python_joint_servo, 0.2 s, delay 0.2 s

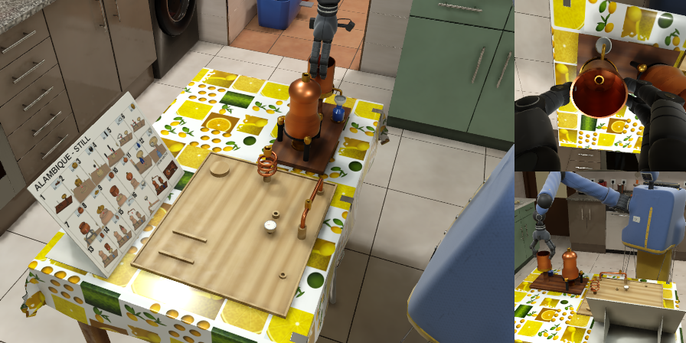R joints 127 38 -134 93 -69 27 20, 827 -363 217, 0 0 -100, -49 87 0, 79, tips 0 -54 177, 15 47 178, -15 48 178. Torso joints 581. Base. Camera -27 792 1046, 52 -53 -67, -71 -71 0
arm.servo_j([2.214, 0.671, -2.338, 1.628, -1.210, 0.463, 0.345])
arm.gripper.move(0.079)
arm.move_thumb(0.000, -0.054, 0.177)
arm.move_index(0.015, 0.047, 0.178)
arm.move_middle(-0.015, 0.048, 0.178)
torso.move(0.581)
base.move(0.000, 0.000, 0.000)

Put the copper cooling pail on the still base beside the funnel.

arm.servo_j([2.198, 0.679, -2.320, 1.627, -1.220, 0.452, 0.340])
arm.gripper.move(0.064)
arm.move_thumb(0.000, -0.032, 0.174)
arm.move_index(0.015, 0.030, 0.176)
arm.move_middle(-0.015, 0.031, 0.176)
torso.move(0.580)
